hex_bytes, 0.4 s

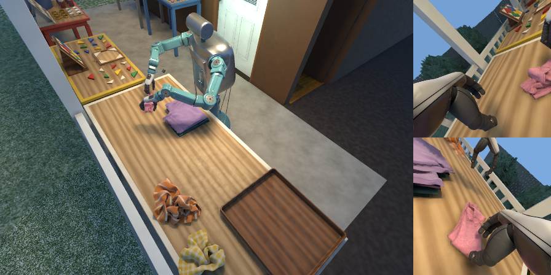R -403 1102 1383, 0 100 -1, -44 -1 -90, 44, tips 15 18 124, 21 76 125, 4 76 125. L -363 1038 1105, -20 98 -1, 98 20 5, 54, tips 15 -12 125, 21 -81 125, 4 -81 125. Base. Camera 1970, 3 77 64, 100 -4 0

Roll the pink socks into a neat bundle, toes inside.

81284396F80C7FE81E8B98008008008008008008008008008008008008008008006E0800800800800800800800800800800800800
